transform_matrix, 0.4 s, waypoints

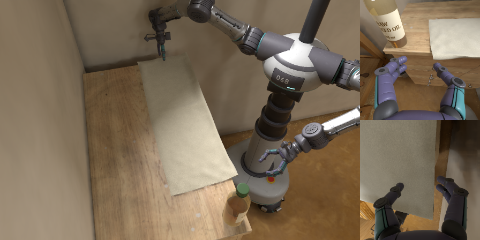R 132 -527 909, 22 21 -95, -67 -67 -31, 50, tips 0 -31 96, 8 31 97, -8 30 97. L 458 63 961, 69 -53 -50, -66 -74 -13, 40, tips 0 27 96, 8 -25 97, -8 -26 97. Camera 1003 78 1790, -54 -32 -78, -51 86 0
right matrix: 0.707 -0.672 0.221 0.132 -0.707 -0.674 0.214 -0.527 0.005 -0.308 -0.951 0.909; gripper: 0.050; thumb: 0.000 -0.031 0.096; index: 0.008 0.031 0.097; middle: -0.008 0.030 0.097
left matrix: 0.299 -0.663 0.687 0.458 -0.424 -0.737 -0.527 0.063 0.855 -0.133 -0.501 0.961; gripper: 0.040; thumb: 0.000 0.027 0.096; index: 0.008 -0.025 0.097; middle: -0.008 -0.026 0.097

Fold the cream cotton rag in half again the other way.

right matrix: 0.707 -0.672 0.221 0.132 -0.708 -0.673 0.215 -0.528 0.004 -0.308 -0.951 0.883; gripper: 0.051; index: 0.008 0.031 0.096
left matrix: 0.299 -0.663 0.686 0.458 -0.424 -0.737 -0.526 0.063 0.855 -0.134 -0.502 0.961; gripper: 0.041; middle: -0.008 -0.025 0.097
